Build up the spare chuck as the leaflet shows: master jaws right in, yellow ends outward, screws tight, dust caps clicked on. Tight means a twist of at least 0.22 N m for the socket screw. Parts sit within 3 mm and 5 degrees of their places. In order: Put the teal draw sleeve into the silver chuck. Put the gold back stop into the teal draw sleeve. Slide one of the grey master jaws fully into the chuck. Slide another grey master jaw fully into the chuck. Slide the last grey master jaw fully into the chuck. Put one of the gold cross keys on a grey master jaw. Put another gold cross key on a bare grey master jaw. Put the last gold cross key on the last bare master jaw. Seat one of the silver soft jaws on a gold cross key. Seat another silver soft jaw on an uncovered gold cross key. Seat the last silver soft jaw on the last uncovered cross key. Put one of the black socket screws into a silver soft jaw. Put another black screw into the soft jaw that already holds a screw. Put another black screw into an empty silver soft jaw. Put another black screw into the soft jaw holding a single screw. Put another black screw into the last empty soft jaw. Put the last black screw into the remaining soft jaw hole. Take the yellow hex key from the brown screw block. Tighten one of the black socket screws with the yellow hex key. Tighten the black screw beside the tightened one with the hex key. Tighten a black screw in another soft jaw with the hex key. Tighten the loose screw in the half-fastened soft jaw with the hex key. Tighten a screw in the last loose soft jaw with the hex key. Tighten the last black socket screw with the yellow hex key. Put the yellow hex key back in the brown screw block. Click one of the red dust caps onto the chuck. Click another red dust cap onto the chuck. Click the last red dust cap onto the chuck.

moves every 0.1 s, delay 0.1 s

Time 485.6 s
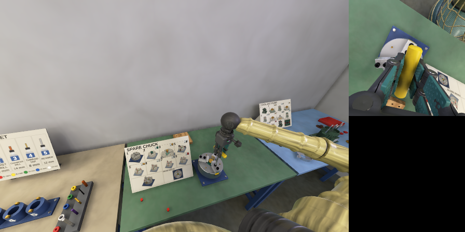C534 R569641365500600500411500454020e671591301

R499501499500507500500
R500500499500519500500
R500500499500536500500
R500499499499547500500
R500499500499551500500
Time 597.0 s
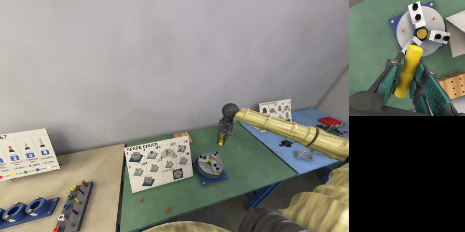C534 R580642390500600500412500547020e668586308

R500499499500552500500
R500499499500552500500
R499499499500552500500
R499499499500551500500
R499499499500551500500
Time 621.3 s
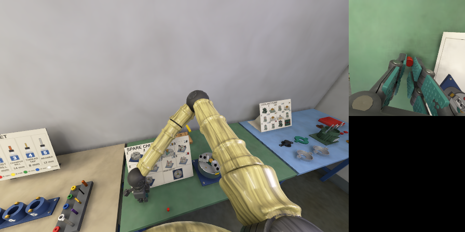C534 R454697327499600500492500600013e531566383

R513452504500513499500
R522448507500517500500
R533452511500521500500
R542459515500523499500
R549468517500525499500
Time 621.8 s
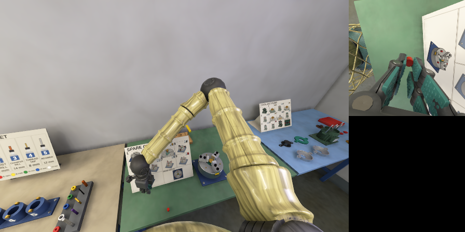C534 R464673330499600501519499598013e550550382

R554476519500526499500e577488486
R556483520500527499500e580497482
R558489520500529499500
R559494520500529499500
R559498520500529499500
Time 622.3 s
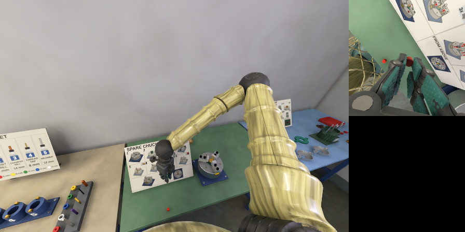C534 R492660340499600501563500577013e592544373

R558500521500528498500e575516464
R557501520500527498500e573521459
R556503519500525498500
R555504518501523499500
R554505519501522499500
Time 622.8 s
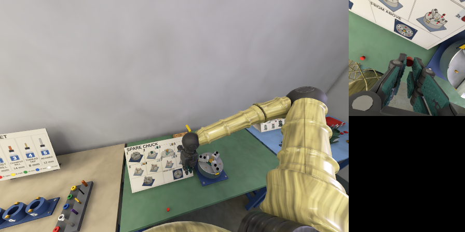C534 R520660350499600500591500541013e633553352

R554508519500520499500
R551512518500518498500
R542518515500514498500
R530521510501509498500
R515520505501505499500
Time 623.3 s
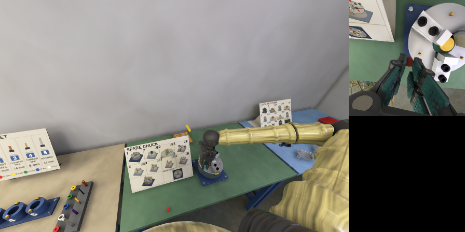C534 R550666360500600500600500503013e659572325

R504516502
R500509500
hold
hold
hold
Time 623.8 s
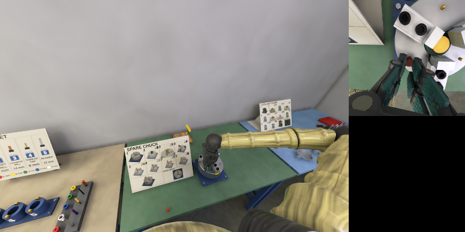C534 R554672362501600501600499499013e661575323

R500500500
R500503500
R501505499500500501500
R501505499
R500505500
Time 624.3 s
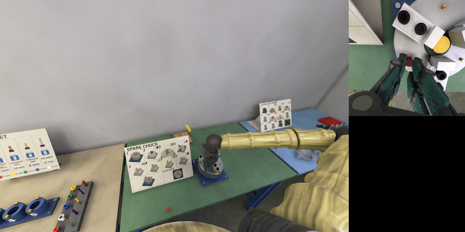C534 R555674362500600501600500499013e661575322

R499505500
R499506500
R500506499
R500505499
R500504500
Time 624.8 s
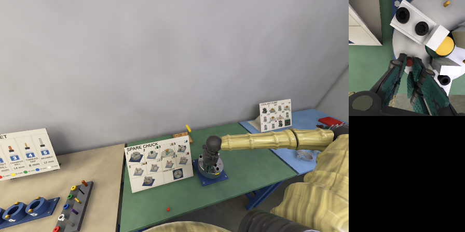C534 R555676362500600501600500499013e660575323

hold
hold
R500503499
hold
R500502499
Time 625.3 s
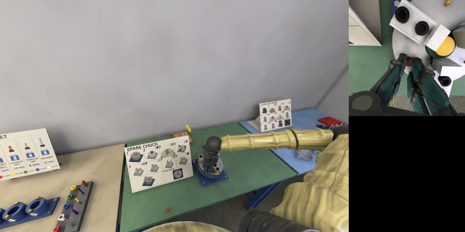C534 R555677362500600501600500499013e660575324

R500500499
R500498499
hold
hold
R500498499500500499513
R500499499
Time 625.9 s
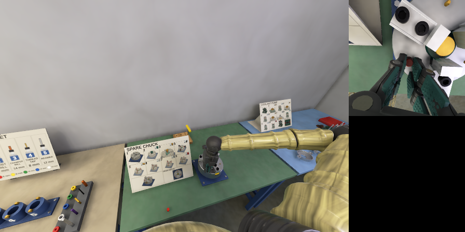C534 R555677362499600501600501499013e660575323

R500498499
R499497500
R499489500500499500500
R496480497500496500500
R485474487500485500500
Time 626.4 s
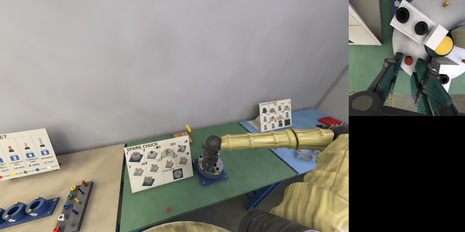C534 R555675362500600501600500500027e661575323

R472473479500472500500
R462480477500463500500e477474533
R459489479500459500500e467468542
R459495484499458500500e459465547
R460496489499457501500
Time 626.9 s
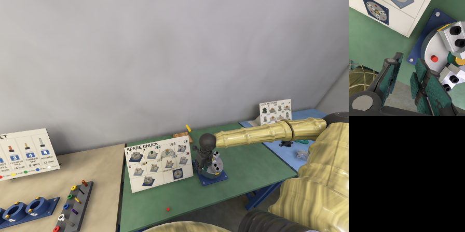C534 R540664352500600501587499550027e652565335

R460498491499457501500
R461500490500457501500
R460501487500457501500
R460501485500457501500e444482534
R460504482500457500500e441487533
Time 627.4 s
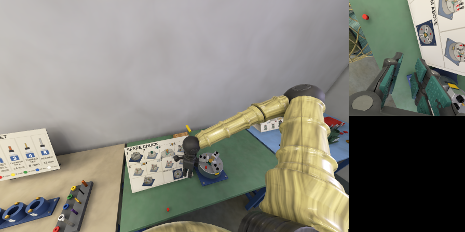C534 R519663346500600500524500597027e624549358

R460507479499457501500
R460511475499457501500
R462516471500457501500
R468525467500457501500e430509525
R476534465500459501500e435520522
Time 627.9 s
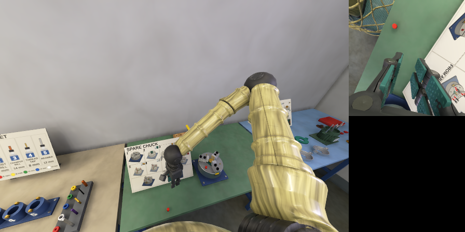C534 R498668334500600500446500584027e588543374

R490539468499466501500e448528516
R503540472499474501500e467531512
R510532479500485501500e485529508
R511522485e497524505
R507511492e501514502
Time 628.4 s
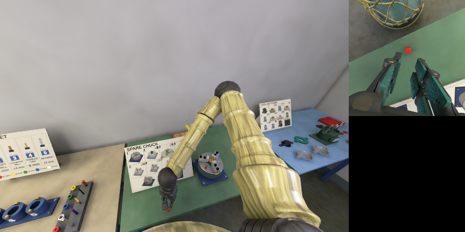C534 R494687319500600500410500543027e564556383

R502503497e502504501
hold
hold
R496506501500500500507
R493512502
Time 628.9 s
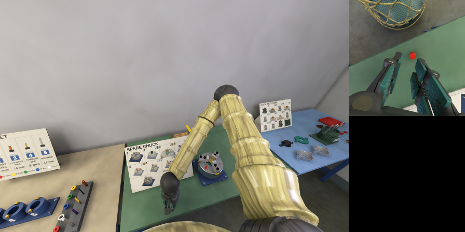C534 R496690317500600500410500543027e565560383

R493517502
R495519502
R498517500
R500513500
R500508499
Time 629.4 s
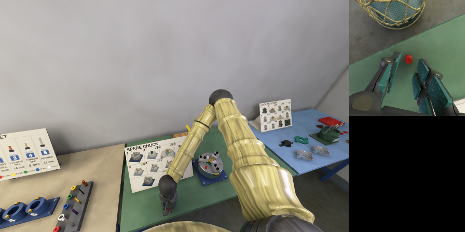C534 R493698318500600500410500543034e560567384

Re502504501
R500499500
hold
hold
hold
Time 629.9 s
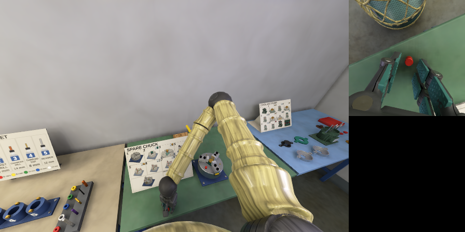C534 R493701318500600500410500543034e560569385

R499500500500500500466
hold
hold
hold
hold
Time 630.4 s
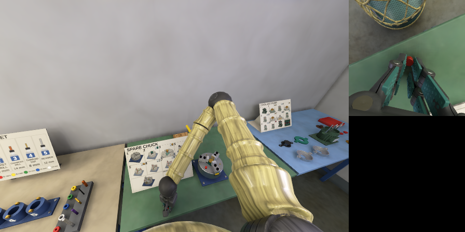C534 R493701318500600500410500543014e560569385

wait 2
R500499500
R500493500
R500484500
R498471502500503500500e510476497
R493457506500508500500e513465494
R490445515500512499500e520452491
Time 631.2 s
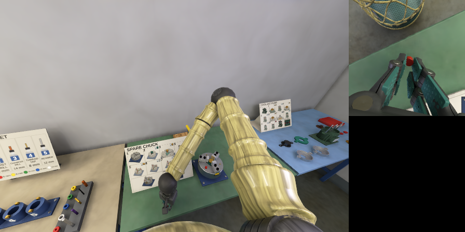C534 R492691318499600500411499546014e562563384

R490439524500514499500
R502443532499517499500
R521453540500519500500e569464474
R539468541500520500500e585483470
R551484537500520500500e585499466
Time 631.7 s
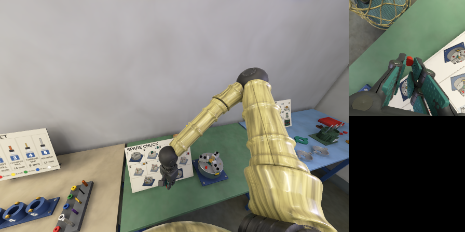C534 R496662335499600500429499570014e584539375

R555494532500520499500e581508464
R553498525501519498500e574514463
R552499520501518498500
R550501516501517499500
R546501511500516499500
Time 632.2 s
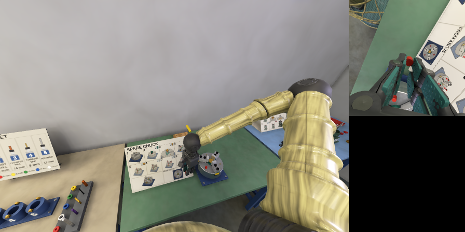C534 R524659349499600500458499591014e627544354

R542501508500515498500
R539500507500514498500
R535500505501513499500
R533501503501512499500
R531501503500512499500
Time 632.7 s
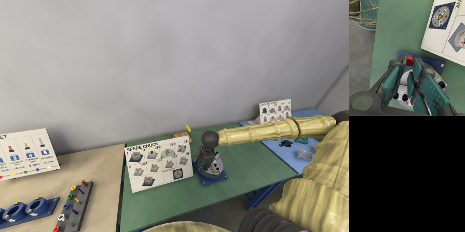C534 R544659352499600500480499598014e656562329

R531501506500512499500
R536501514500513498500e521556454
R542501521500514498500e515543457
R547503526500515498500
R551507530500516498500
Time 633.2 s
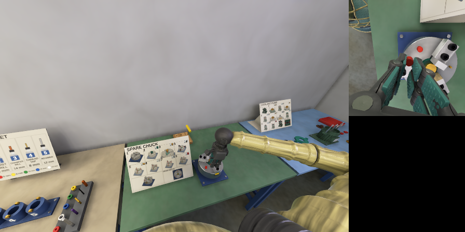C534 R565659360499600500507500600014e670593303

R548514528500514499500e506521470
R537523522501511499500
R523526513501507498500
R510523506501504498500
R503515501
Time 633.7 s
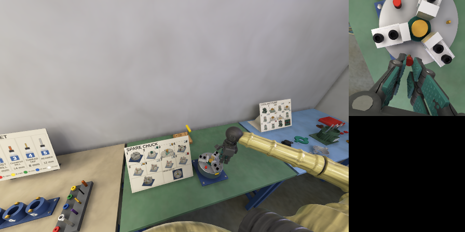C534 R584669371500600500526500596014e672604289

R500506499
R499502499500500500500
hold
R500500500
hold
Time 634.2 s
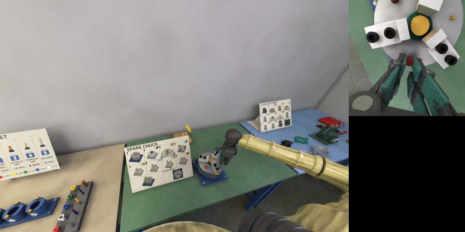C534 R584672371501600501527499596014e673603290

hold
R499501500
R500503500499500501500
R500504501
R499504501499500501500
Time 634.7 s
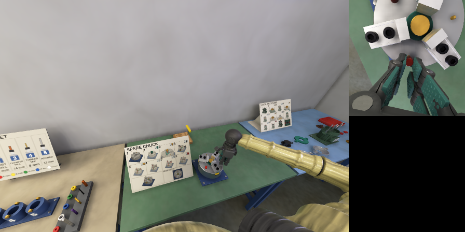C534 R585673371500600500527500596014e673603290

R499504500
R499504499
R500505499
R500505500
R500506500
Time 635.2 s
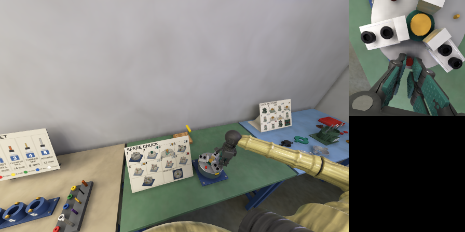C534 R585676371499600499527501596014e672603290

R500506500
R500505500
hold
hold
R500501501
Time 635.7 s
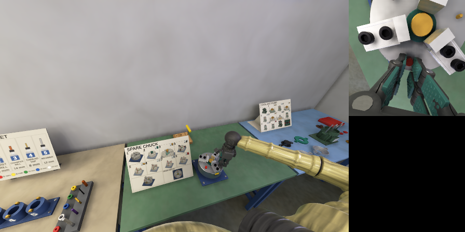C534 R585677371499600499527501596014e673603291

R500498501
hold
hold
R500498500501500500520
R500499501
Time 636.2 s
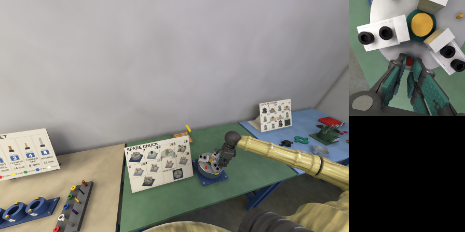C534 R584677371499600499527501596015e672602291

R500499500
R500497500
R499488500
R498479501500498500500
R492467506500493500500
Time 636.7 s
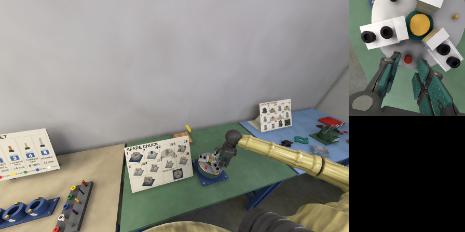C534 R584674371499600500526501596034e672603290

R484459514500488499500
R474463523500484499500
R467472530499481500500
R465480532499480500500
R465486532500480500500
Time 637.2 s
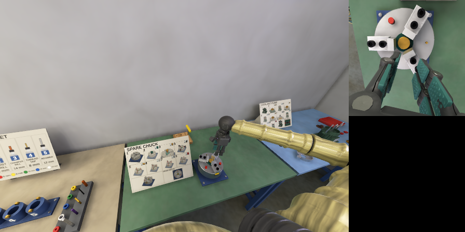C534 R573656382500600499499501600034e669588307

R465490532501480501500
R464493534500478501500
R462495536500476501500
R458497538501473501500
R455499540501469501500
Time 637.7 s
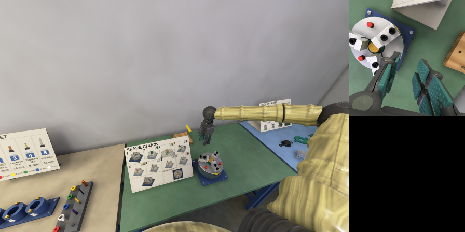C534 R553652401500600499459502591034e650559335

R451500541501466501500
R448500540501465501500
R446500536501464501500
R443500530501464501500
R441500524501464501500
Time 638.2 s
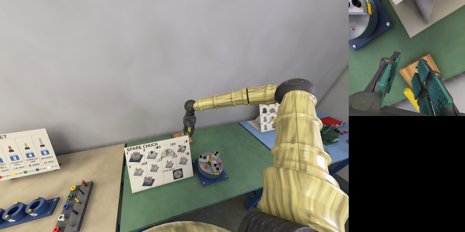C534 R529652420501600498416502554034e620545360

R438500517501464501500
R436500507501464501500
R436500497501464501500
R437501487501465502500
R440501478501466502500
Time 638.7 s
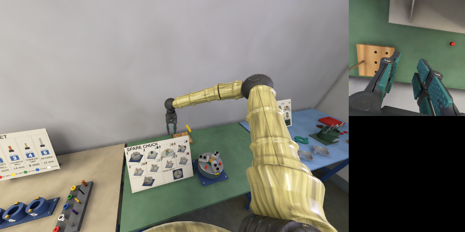C534 R492652426501600499401501483034e591545374

R442504472501467501500
R444510470501469501500
R448520471500471501500
R453532474500472501500
R462544479500475501500
